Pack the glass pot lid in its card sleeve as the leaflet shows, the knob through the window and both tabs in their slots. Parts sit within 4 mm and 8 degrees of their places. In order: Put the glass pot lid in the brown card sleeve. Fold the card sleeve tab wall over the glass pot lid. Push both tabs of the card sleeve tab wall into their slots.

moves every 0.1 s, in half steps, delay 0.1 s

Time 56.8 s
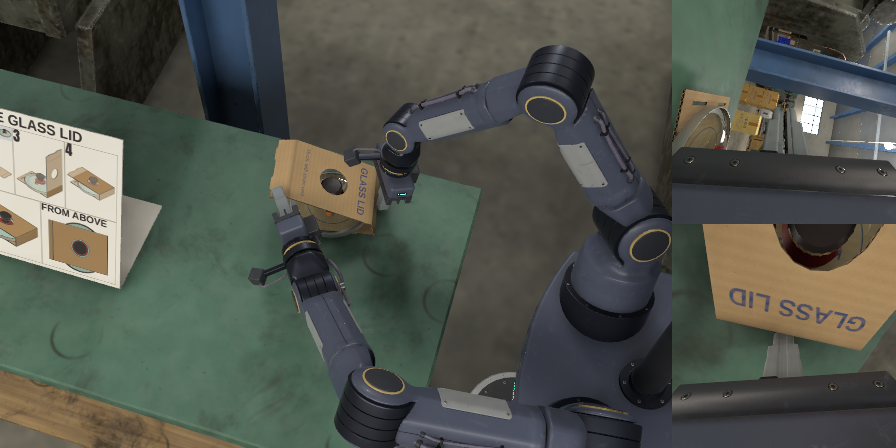C558 R520847479484599496478500598000e579733456 L472823472467508594482402502002e514779353

L504514500497500470500
L506514499497500470500
L507512501498502472500
L506512499498502472500
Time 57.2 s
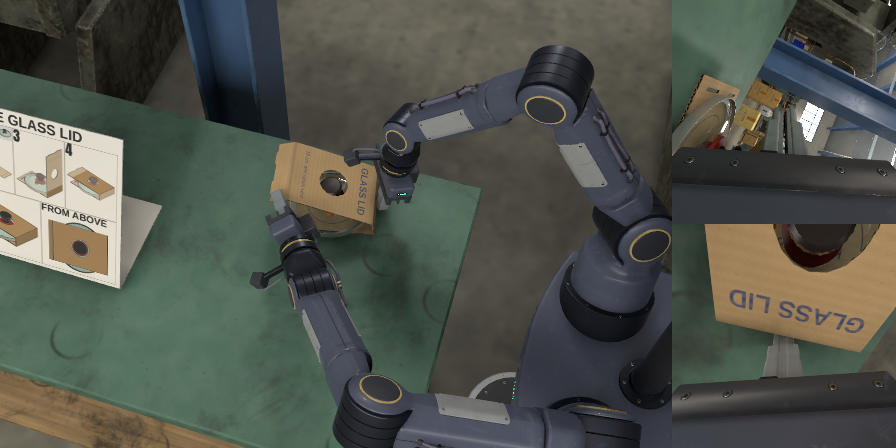C558 R520847479484599496478500598000e579733456 L471826472470516594462408504002e513782351

L505510498496500471500
L506510499498500472500
L508512498498500472500
L506512499496502473500
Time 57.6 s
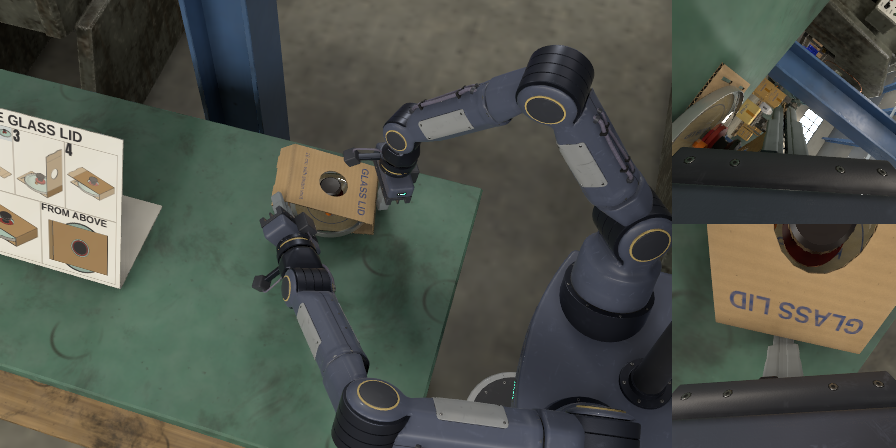C558 R520847479484599496478500598000e579733456 L472828472474524594444418505002e513782350

L506512499496502473500
L506510499496500473500
L506510499496500473500
L508510499496500473500
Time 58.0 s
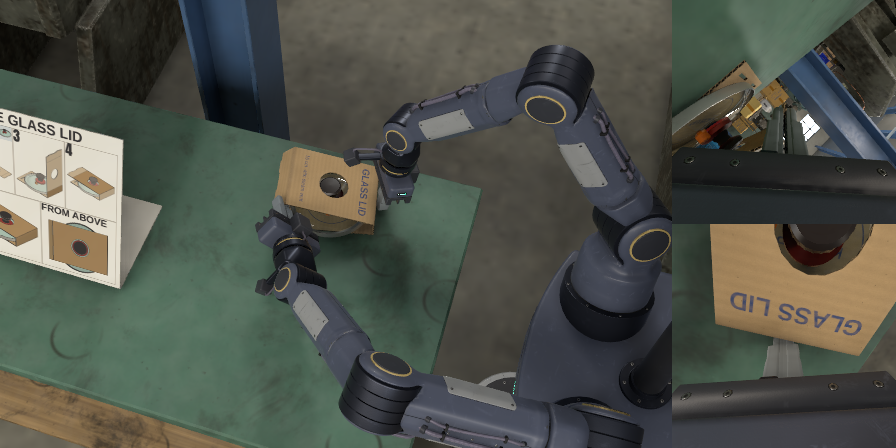C558 R520847479484599496478500598000e579733456 L472831472480530593428431507002e516774358

L508512499496500473500
L507512501496500473500
L507512501497502475500
L507512501498502477500
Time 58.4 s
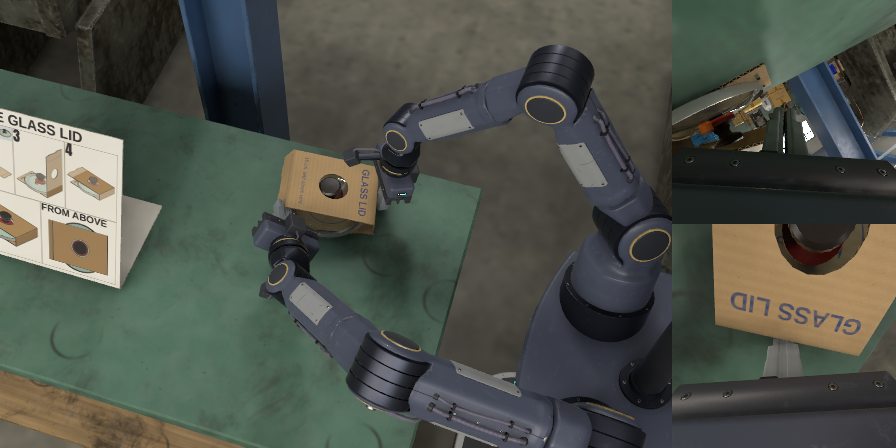C558 R520847479484599496478500598000e579733456 L472834472486535592416446508002e519771364

L506512499496500477500
L506512499498500477500
L509514500496500477500
L509512500496502477500
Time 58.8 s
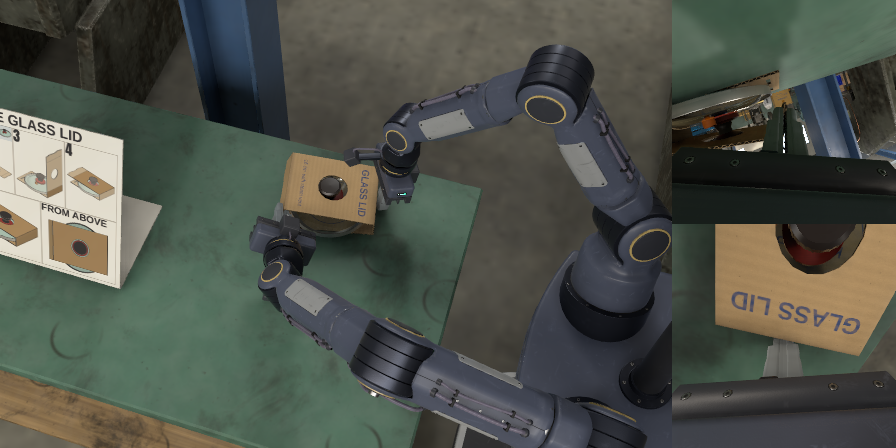C558 R520847479484599496478500598000e579733456 L473837472492539592408462508002e520771368

L509512500498502477500
L509510500498502477500
L509508500496502477500
L509508500496502477500
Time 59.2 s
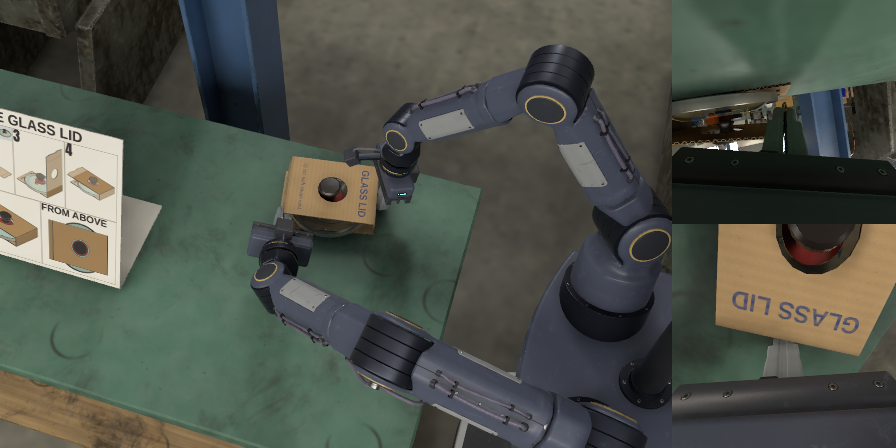C558 R520847479484599496478500598000e579733456 L473840472499541591403478509002e520773372

L509510500497500479500
L508510499499500483500
L506506499498502490500
L506502499498502496500
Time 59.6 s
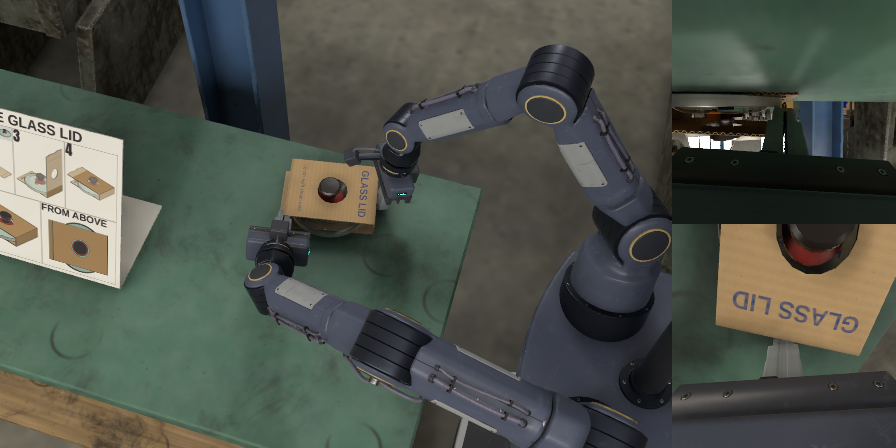C558 R520847479484599496478500598000e579733456 L474843472505542591401493509002e520775374

hold
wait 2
L504500500
L504502500501502502500
hold
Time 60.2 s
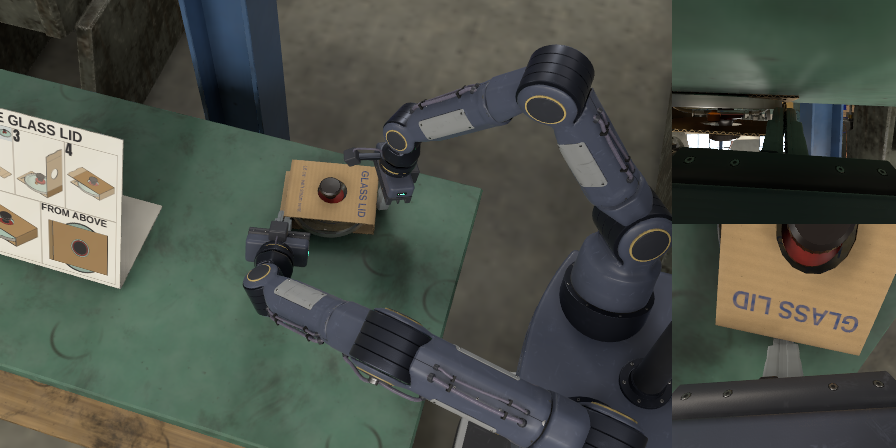C558 R520847479484599496478500598000e579733456 L474843472506542591401495509002e520776374

L504500500
L504500500
L504500500
L504500500
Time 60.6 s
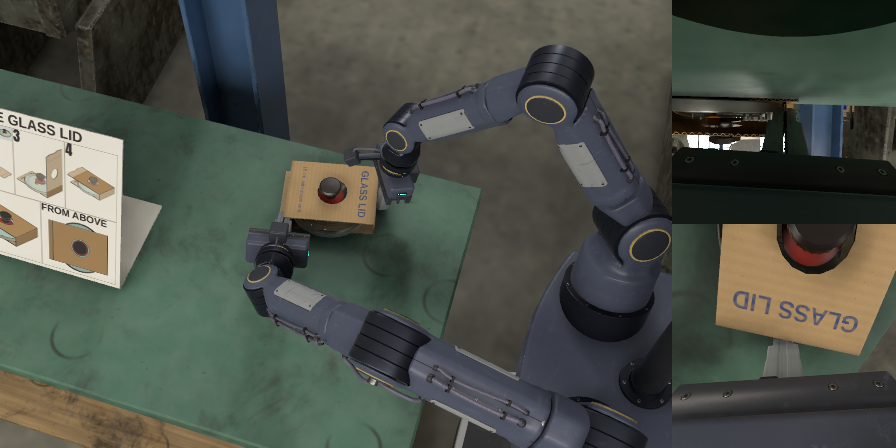C558 R520847479484599496478500598000e579733456 L474844472506542591401494509002e519777374

L504500500
L504500500
L504500500
L506502499
hold
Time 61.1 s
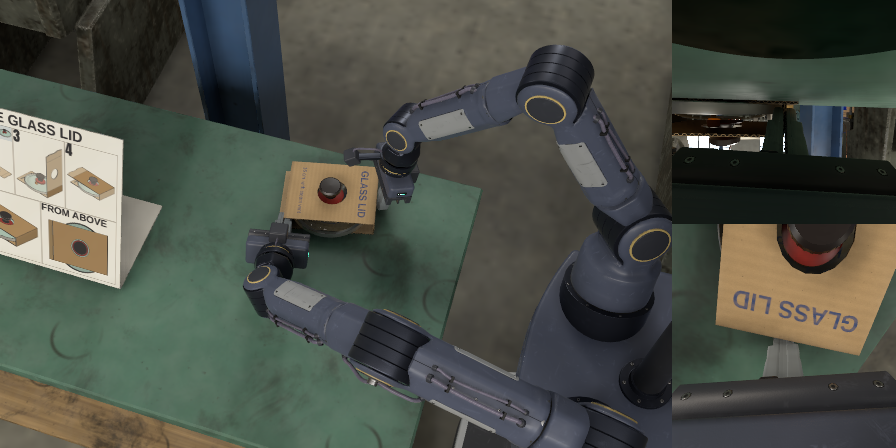C558 R520847479484599496478500598000e579733456 L474845472506542591401495509002e519777374

hold
hold
L505502502
hold
L506504499
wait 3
L506508499
hold
L506512499
hold
L506514499
L506516499
hold
hold
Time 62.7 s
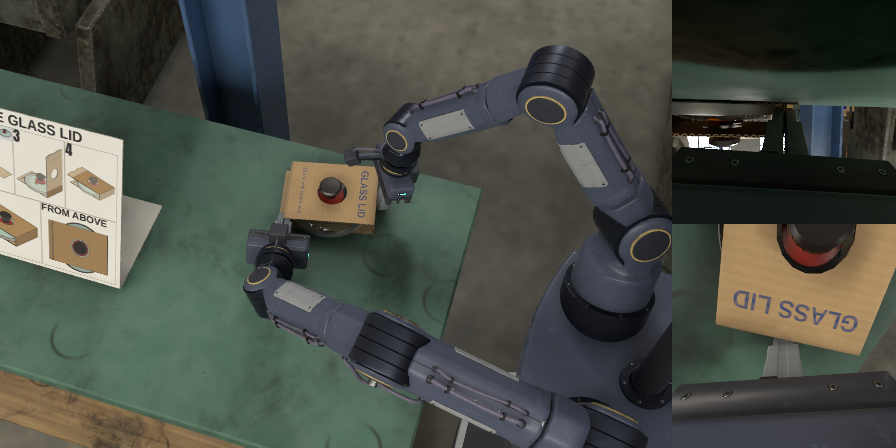C558 R520847479484599496478500598000e579733456 L474845472506541591401495509002e519778374

L506512499498502501500
L506508499
L506504499
L506500499
L506498499
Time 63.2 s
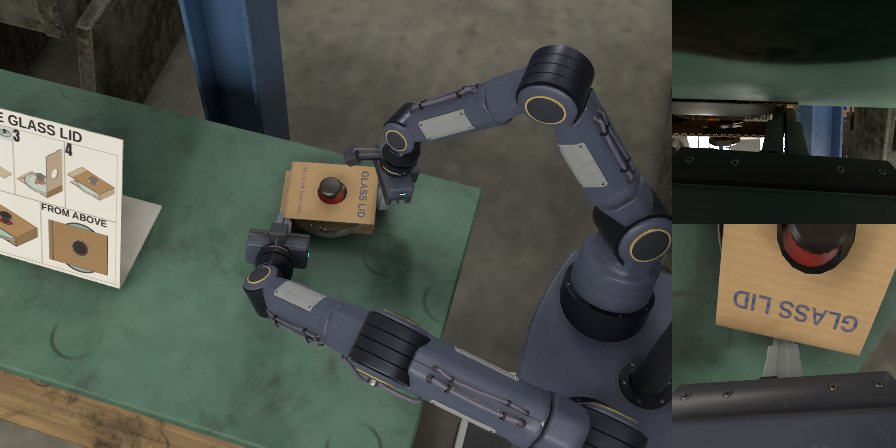C558 R520847479484599496478500598000e579733456 L474845472506542591401495509002e519777374

L504496500
L504494500
L504492500
hold
hold
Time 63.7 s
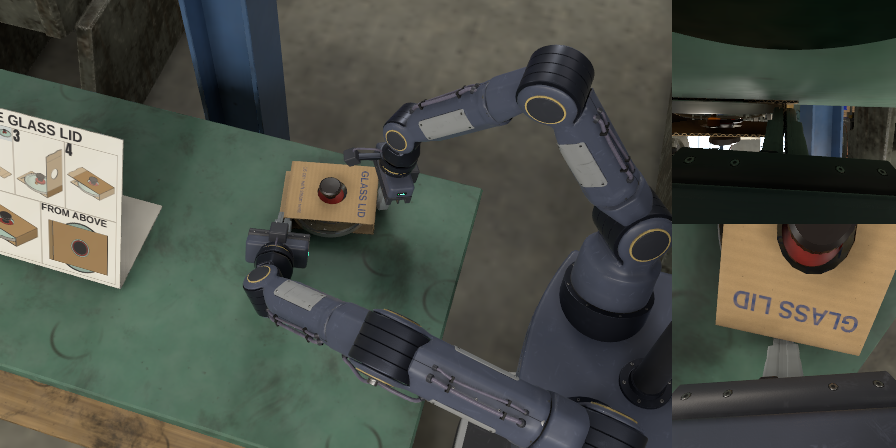C558 R520847479484599496478500598000e579733456 L474844472506542591401494509002e519777374

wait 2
L506500499
L506502499
L506504499
L504504500
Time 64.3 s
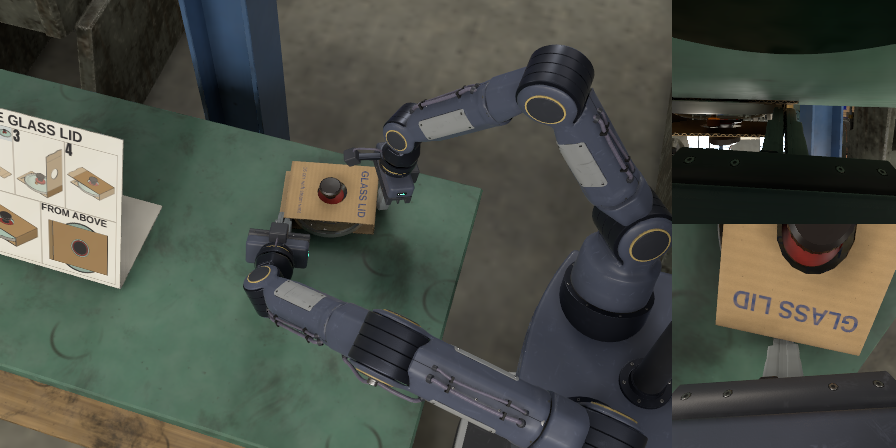C558 R520847479484599496478500598000e579733456 L474844472506542591401495509002e519777374

L504506500
L504508500
L504510500
L504512500
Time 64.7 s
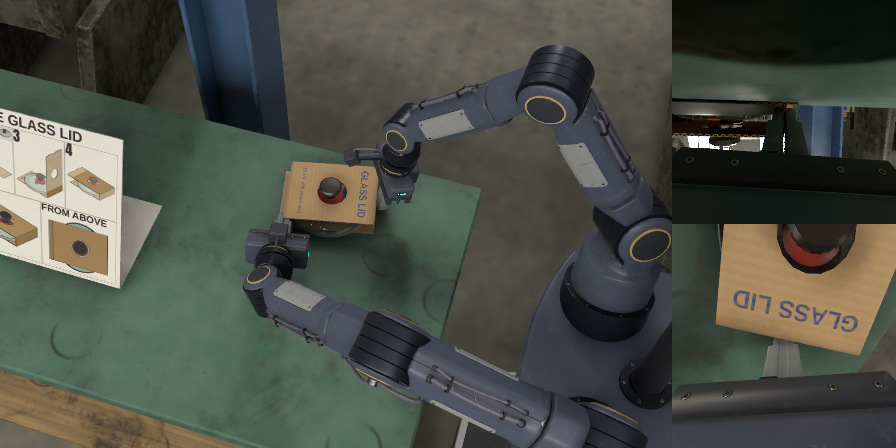C558 R520847479484599496478500598000e579733456 L474845472506542591401495509002e519778374

L504514500
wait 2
L504512500
L504510500
L504506500
R501498497
R503498497 L506504499
R504498498 L506502499
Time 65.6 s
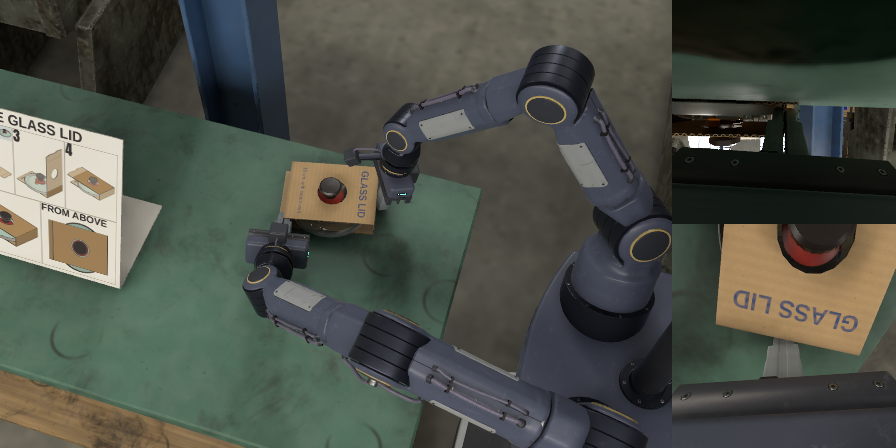C558 R520847479484599496478500598000e579733456 L474845472506542591401495509002e519778374

R505498498
R510496498
R513490499
R514484498 L504502500
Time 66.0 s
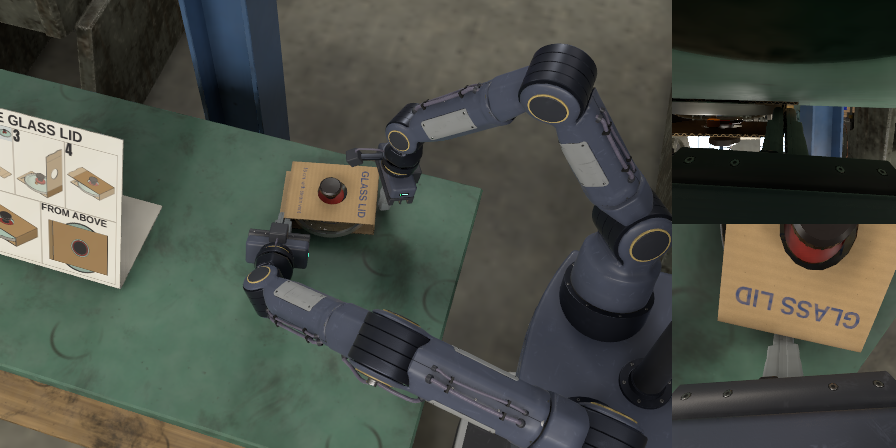C558 R521847479484599496478500597000e580733456 L474845472506542591401495509002e519777374

R516476497
R514472498
R510482498
R504494498
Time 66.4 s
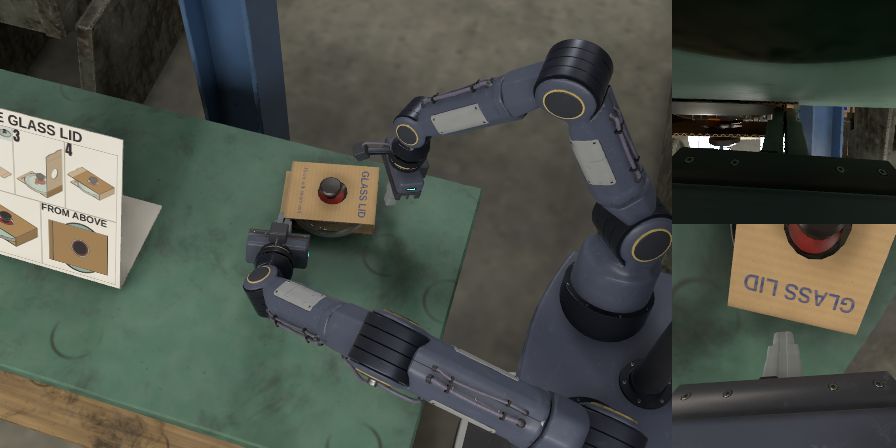C558 R524842479483599496478500597000e584730456 L474845472506542591401495509002e519777374

hold
hold
L504502500501500502514
L504502500501500502509
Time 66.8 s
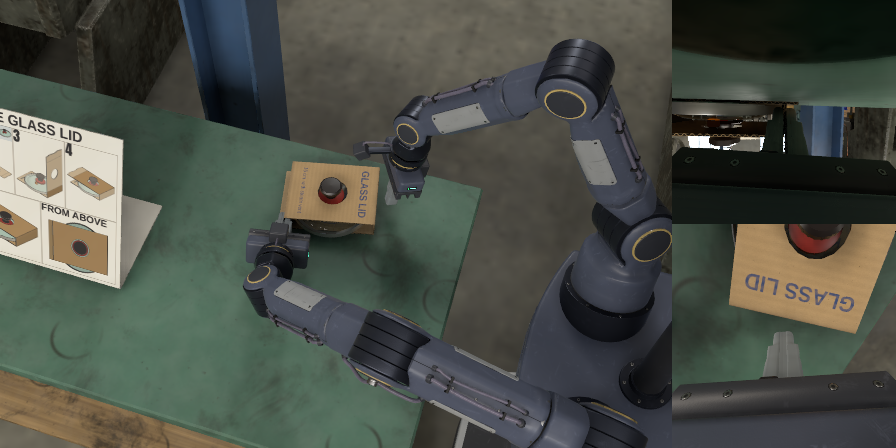C558 R524842479484599496478500597000e585729456 L474845472506542591401495509002e519777374

hold
hold
L502496499500502500500
hold
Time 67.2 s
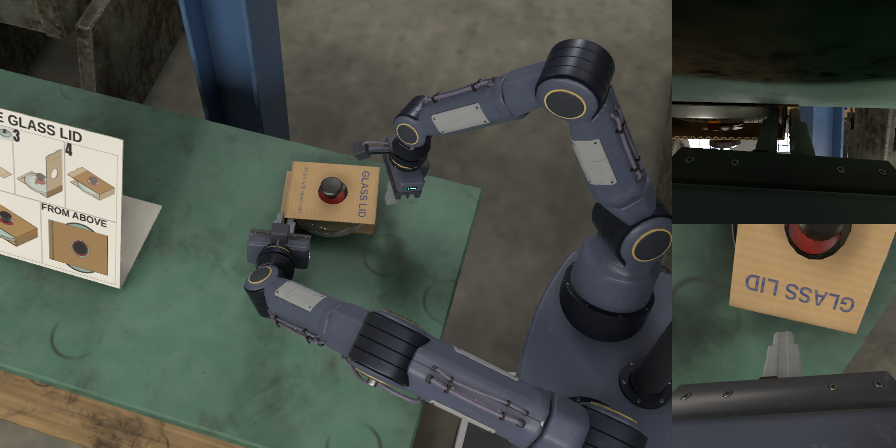C558 R524842479484599496478500597000e585729456 L474845472506542591401494510011e519777374

hold
hold
R502488499 L499498494
R502476499500500500514 L498498490
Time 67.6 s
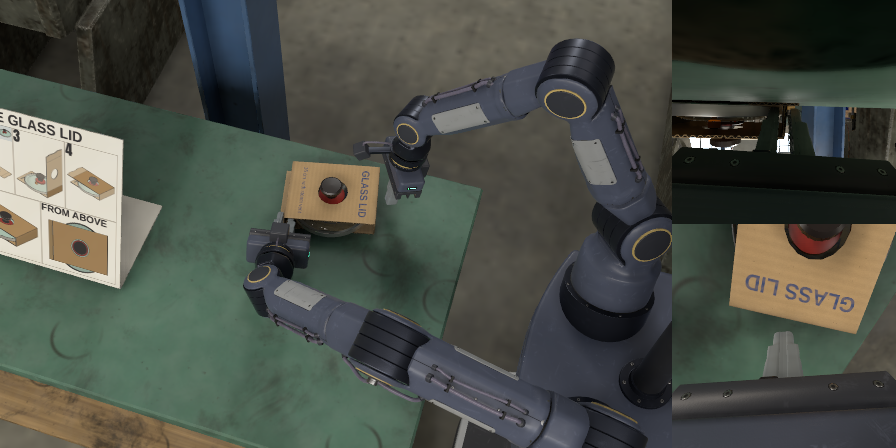C558 R524842479484599496478500597000e585729456 L474845472507542590401494510011e519777375

R502468499500500500507 L499498487
R502464499500500500509 L500500485
R501462497 L500498480
R502460499500500500515 L501496478
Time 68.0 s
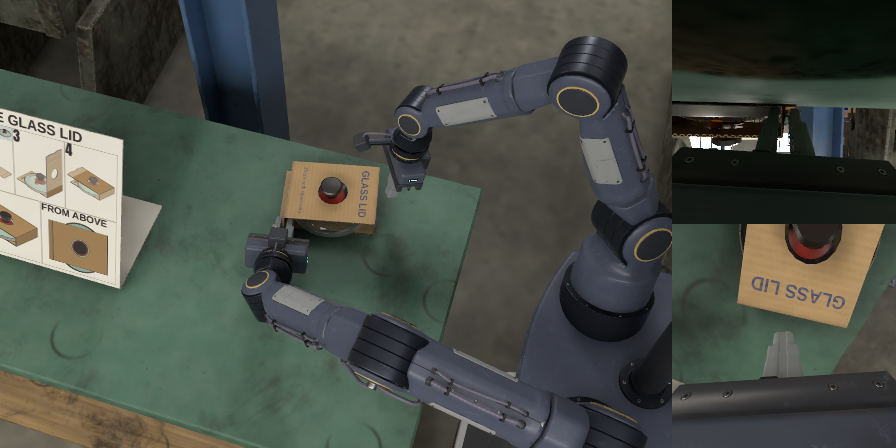C558 R524835479484599496478500597003e589727455 L474845469507542590401494510011e519777373

R502460499 L500498476
R502460499500500500508 L500498476
R502462499 L497496479500502500500
R502466499500500500509 L495492485500504500508
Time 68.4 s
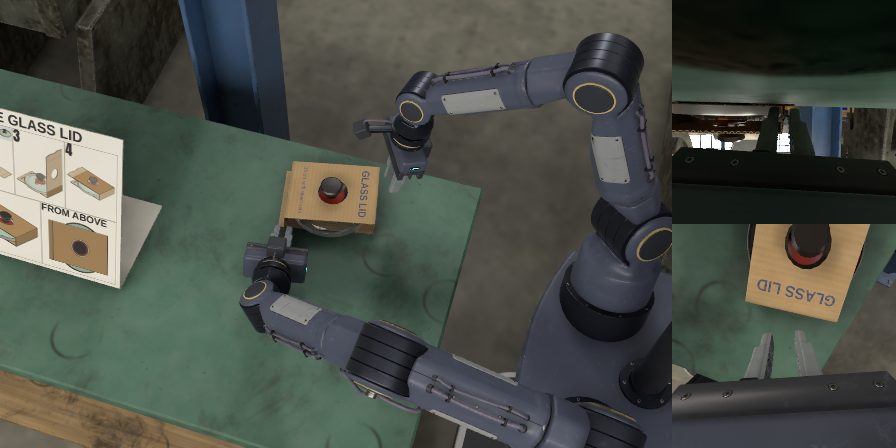C558 R524826479484599496478500597023e594725454 L473845464507542591401494510011e518775369

R497466499 L493490484500506500500
R492468501500500500513 L494488481500506500523
R486470504 L492486477500506500500
R479470507500500500513 L490486478500508500518
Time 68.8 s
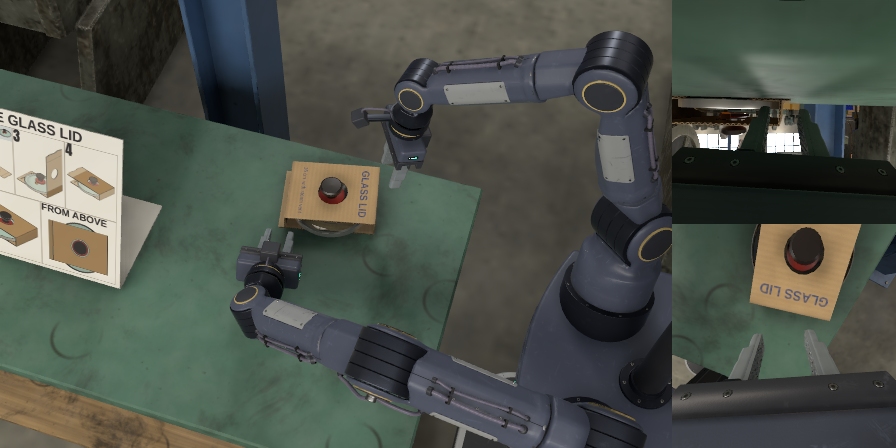C558 R523819479483599496478500597045e597724454 L471843461511542590401494514034e518775368

R472472511 L489486476500508500500
R468474512500500500515 L489486476500508500516
R466476513 L488484475501508502500
R464480512500500500515 L491484476501508502517
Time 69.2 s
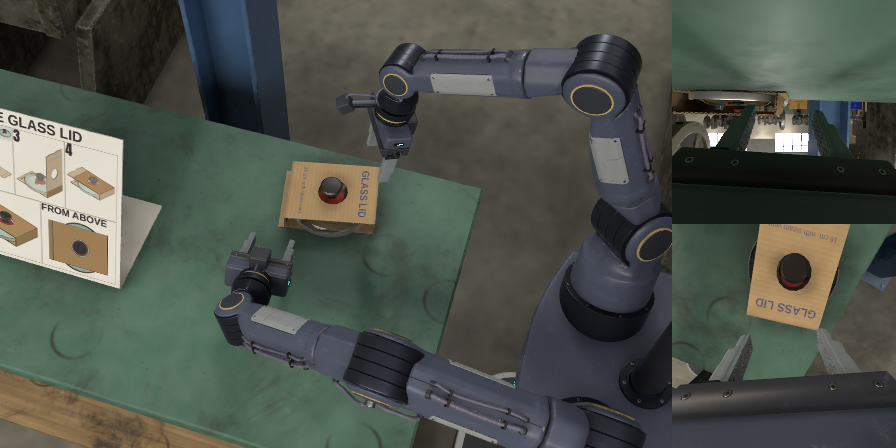C558 R516813482484599496478500597073e593725454 L469840456516542589402494520064e517776366

R460482514 L491484476500508500500
R463484515501500502513 L490484478500508500517
R465486514 L491486480500508500500
R465488514500500500510 L493486479500508500516
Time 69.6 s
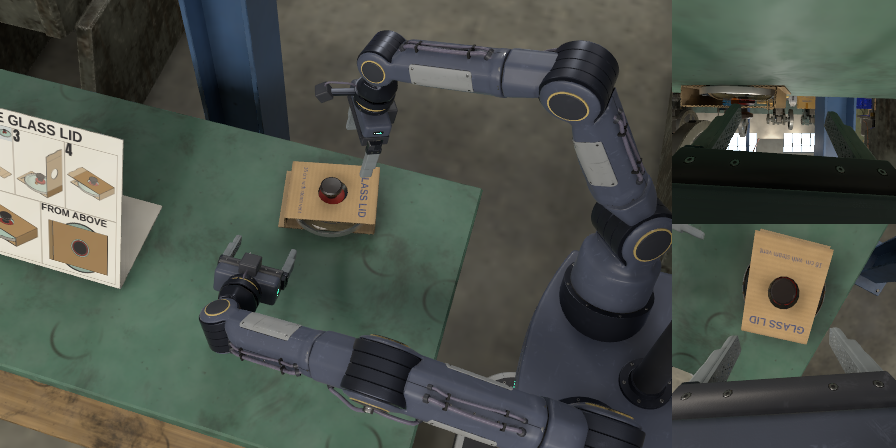C558 R507809485483599496478500597100e586729454 L466837451521542588404494526095e516778365

R468490512 L494490483500506500500
R474492510 L496492486500504500500
R485496507 L499494492
hold
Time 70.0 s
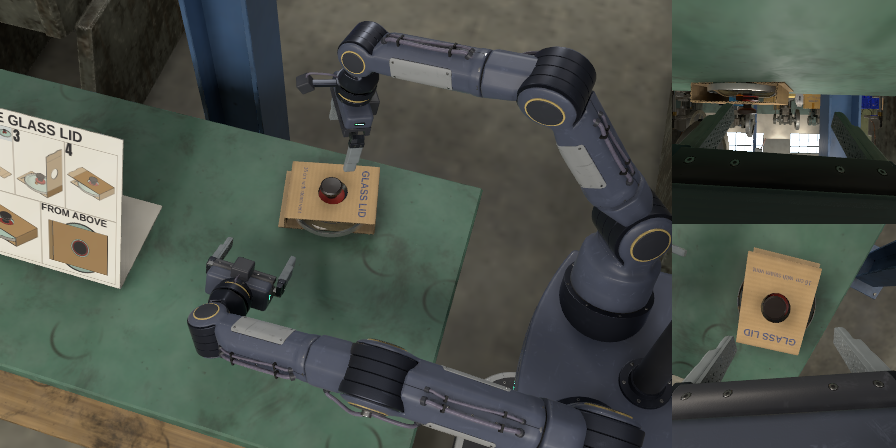C558 R500808488484599496478501597110e579733455 L464835447525542587405494530110e515780364

hold
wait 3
L503498501
hold
L503498501
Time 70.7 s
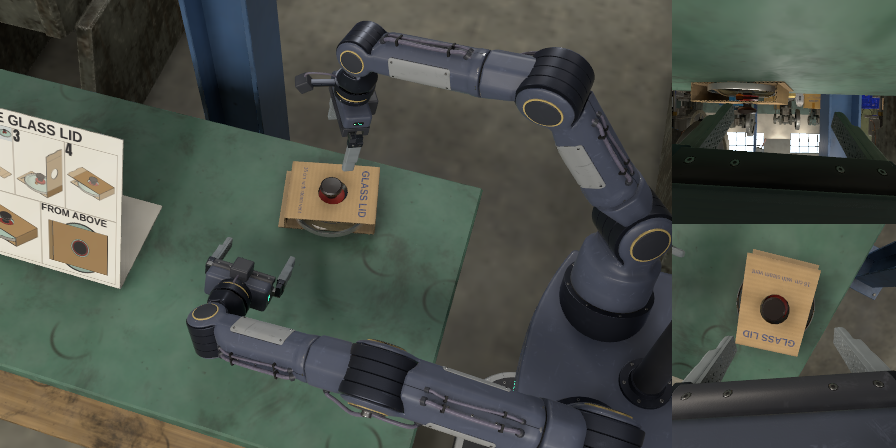C558 R500808488484599496478500597110e579733455 L464835447525542587405494530110e515780364

hold
hold
hold
hold
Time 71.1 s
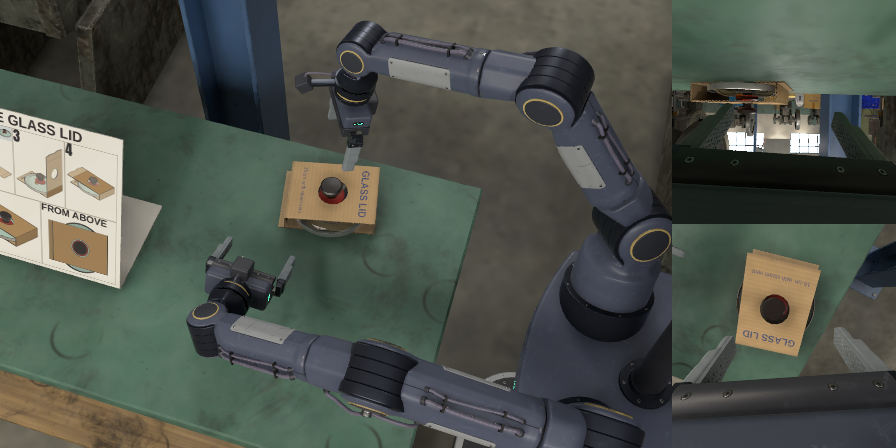C558 R500808488484599496478500597110e579733455 L464835448525542587405494530110e515780365

hold
hold
hold
hold
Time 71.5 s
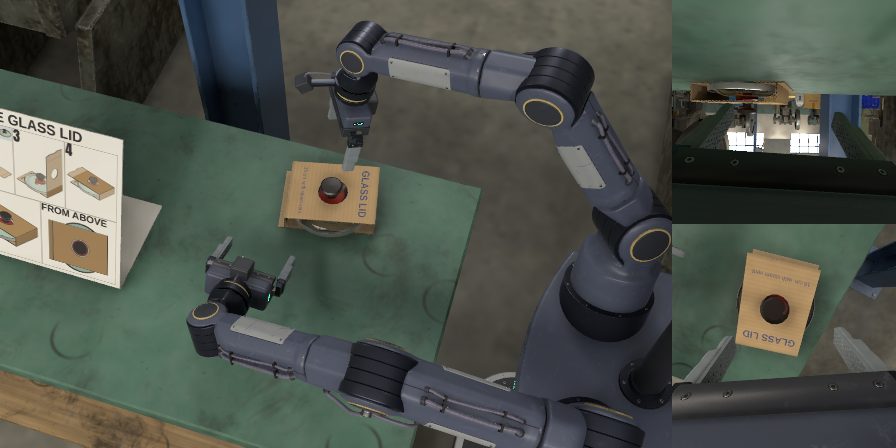C558 R500808488484599496478500597110e579733455 L464835447525542587405494530110e515780365

hold
hold
hold
hold
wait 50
done
